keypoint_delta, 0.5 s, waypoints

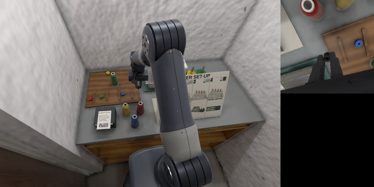R -11 674 546, 0 100 0, -100 0 -7, 14. Base. Head -7 54. Camera 817, 0 81 59, 100 0 0

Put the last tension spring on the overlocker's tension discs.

R624404575486500499514500501 E500500
